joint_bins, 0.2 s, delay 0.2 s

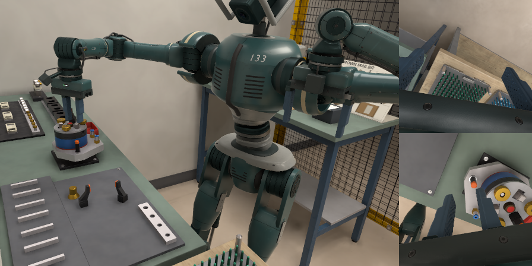R joints 91 68 -85 100 -89 96 9, 450 -367 180, 0 0 -100, 39 -92 0, 30. L joints 132 80 -95 136 -57 109 -118, 253 291 302, 0 0 -100, 0 100 0, 110. Torso joints 464. Base. Camera 934 519 536, -72 -58 -38, -64 76 6

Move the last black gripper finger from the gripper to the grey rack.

128 146 132 125 128 133 84 70 128 128 128 128 128 128 128 255 128 128 128 128
